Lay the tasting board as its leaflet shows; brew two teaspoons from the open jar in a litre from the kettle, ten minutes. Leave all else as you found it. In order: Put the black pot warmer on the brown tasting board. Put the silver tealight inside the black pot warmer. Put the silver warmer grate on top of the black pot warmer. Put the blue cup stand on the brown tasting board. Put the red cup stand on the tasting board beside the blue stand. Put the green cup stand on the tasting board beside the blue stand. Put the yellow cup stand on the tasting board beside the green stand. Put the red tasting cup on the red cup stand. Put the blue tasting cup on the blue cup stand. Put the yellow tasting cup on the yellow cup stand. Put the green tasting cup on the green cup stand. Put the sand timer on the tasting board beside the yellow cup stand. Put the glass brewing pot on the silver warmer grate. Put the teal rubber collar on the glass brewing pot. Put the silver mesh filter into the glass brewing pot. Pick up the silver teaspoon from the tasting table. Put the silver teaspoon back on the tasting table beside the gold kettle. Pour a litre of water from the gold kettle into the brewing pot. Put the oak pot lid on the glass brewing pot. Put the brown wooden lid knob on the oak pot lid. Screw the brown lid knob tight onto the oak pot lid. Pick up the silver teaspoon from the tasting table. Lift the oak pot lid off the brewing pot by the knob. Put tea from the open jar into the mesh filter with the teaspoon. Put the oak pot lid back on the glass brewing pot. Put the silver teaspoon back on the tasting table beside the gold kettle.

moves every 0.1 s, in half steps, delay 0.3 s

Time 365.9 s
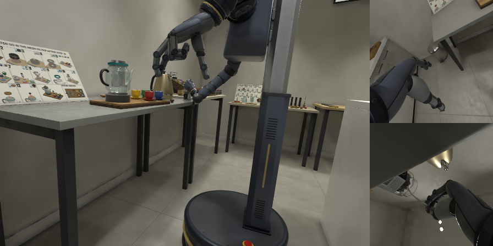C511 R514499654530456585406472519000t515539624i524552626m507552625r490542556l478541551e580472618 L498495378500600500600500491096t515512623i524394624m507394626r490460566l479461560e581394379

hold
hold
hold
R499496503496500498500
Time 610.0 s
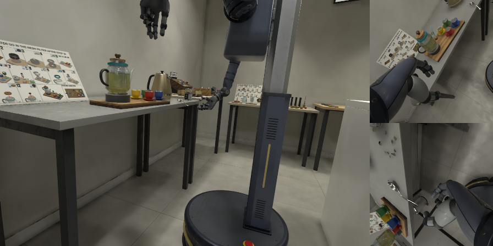C511 R529534611418500443480594528051t517508623i517591626m504558612r490541566l479539560e594435632 L475462428500600500558500418047t515484625i523423625m506423626r490460566l479461559e554400367

hold
hold
Rt500502501i501498501m500498500
R497500499
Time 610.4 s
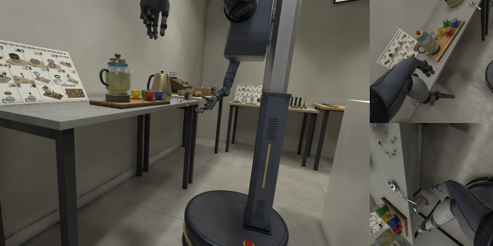C511 R529534611418500443480594528096t515488623i523604625m506605626r490541566l479539560e594435632 L475462428500600500558500418047t515484625i523423625m506423626r490460566l479461559e554400367

R493500500t500508501i500496501m500497500
R487502499t500506501i500495500m500490500
R485504498t500510501i500492500m500489500e497508499
R483506499t500510500i500489499m500489499e499510498
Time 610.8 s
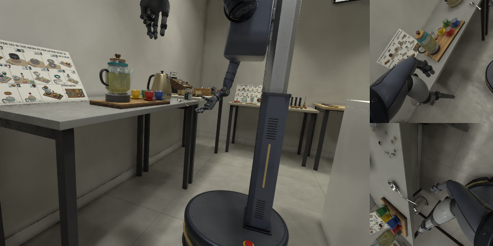C511 R528534611418500443480594528096t515491624i524602626m506604626r490541566l479539560e593436632 L475462428500600500558500418047t515484625i523423625m506423626r490460566l479461559e554400367

R483506499i500489500m500489500
R482504497i500488500m500488500
R482504497t499503498i500487500m500488500
R482504497t499510500i500488500m500488500e497508499
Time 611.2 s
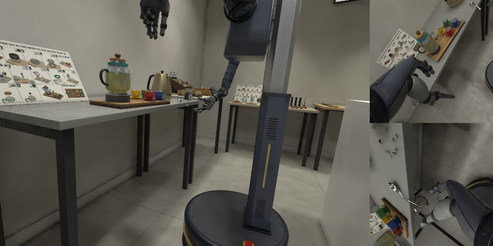C511 R525535611418500443480594528073t516503627i524591625m506591625r490541566l479539560e593437632 L475462428500600500558500418047t515484625i523423625m506423626r490460566l479461559e554400367

R481502496t500512500i500488500m500488500e499510498
R475502494t500512500i500488500m501488500e499508498
R470502493t500510500i500495500m501495500e494512499
R474502493t500510500i500495500m500495500
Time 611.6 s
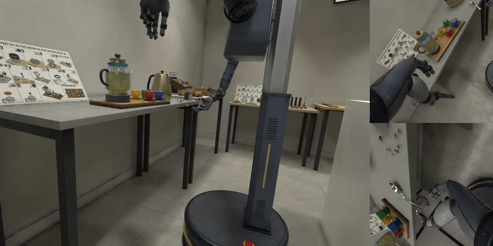C511 R520536610418500443480594528046t515512625i524574625m506574626r490541566l479539560e591439632 L475462428500600500558500418047t515484625i523423625m506423626r490460566l479461559e554401367

R482500495t500510500i500497500m500497500
R489498497t500502499i500496499m500496499
R497500499t500502500i500498500m500498500
Rt500503500i500499500m500498500
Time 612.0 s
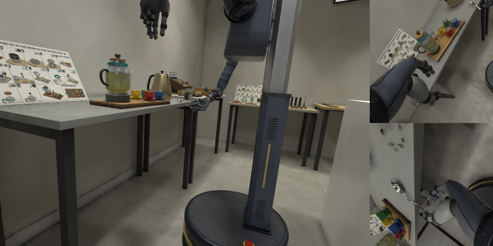C511 R515537609418500443480594528026t515525625i524566626m506566626r490541566l479539560e590441632 L475462428500600500558500418047t515484625i523423625m506423626r490460566l479461559e554401367

Rt501509499i500497500m500497499r500500498l500500498
Rt500501500i500499500m500500499r500499500l501500500
R495500496498500501500t499500500i500501500m500501500
R490502492496500505500t499498501m500502501l500500501
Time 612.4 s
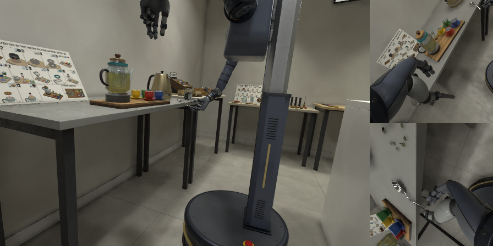C511 R515537609418500443480594528021t515528624i524564625m506564625r490541566l479539560e590441632 L475462428500600500558500418047t515484625i523423625m506423626r490460566l479461559e554401367

R484502486493500507500r500500501
R479502485492498510500
R479502485495498508500
R482500486498500504500
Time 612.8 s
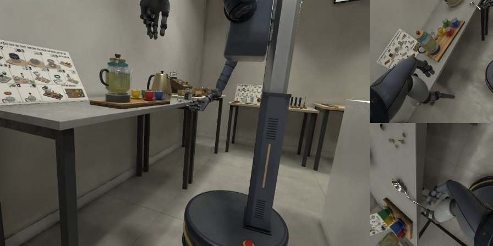C511 R513537607418496443477594525020t515529625i524564625m507564625r490540566l479539560e588443631 L475462428500600500558500418047t515484625i523423625m506423626r490460566l479461559e554401367

R483498487
R486498490
R490498492
R492500495
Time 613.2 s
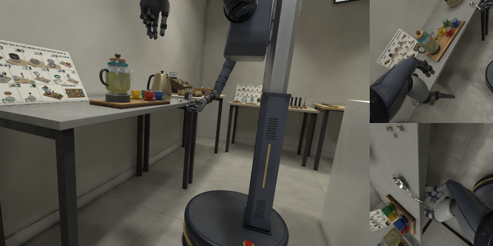C511 R509537604419491442474594523020t515529625i524564625m507564625r490540566l478539560e585445631 L475462428500600500558500418047t515484625i523423625m506423626r490460566l479461559e554401367

hold
hold
hold
Rt500507500i500495500m500495500
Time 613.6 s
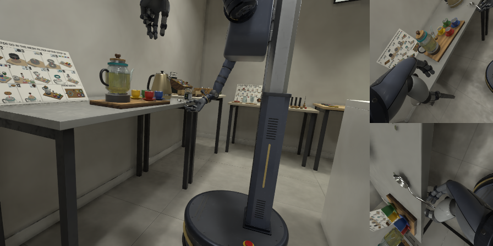C511 R507537603419491442474594523020t515529625i524564625m507564625r490540566l478539560e584446631 L475462428500600500558500418047t515484625i523423625m506423626r490460566l479461559e554401367

hold
Rt500507500i500495500m500495500
Rt500506500i500495500m500495500
Rt500506500i500495500m500495500
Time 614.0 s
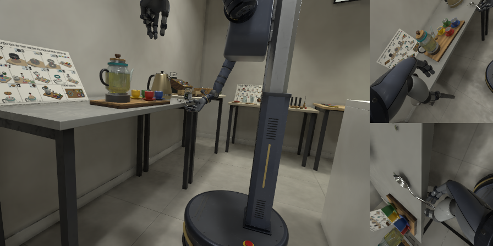C511 R507537603419491442474594523011t515534625i524561625m507561625r490540566l478539560e584446631 L475462428500600500558500418047t515484625i523423625m506423626r490460566l479461559e554401367

Rt500506500i500495500m500495500
Ri500495500m500494500
Rt500504498i500499499m500499499
Rt501508497i499498499m499497498r500501498l500500498
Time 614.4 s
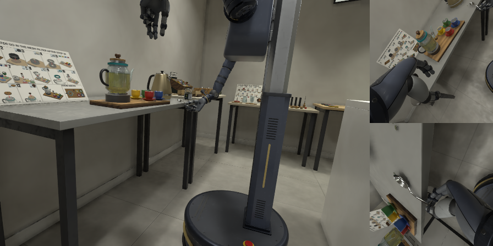C511 R507537603419491442474594523001t515540625i524556626m507556626r490540566l478539560e584446631 L475462428500600500558500418047t515484625i523423625m506423626r490460566l479461559e554401367

Rt501511495i499497498m499497497r500500497l501500497
Rt501509497r500500497
Rt501509497m500496498r500500497l501501497
Rr500500497
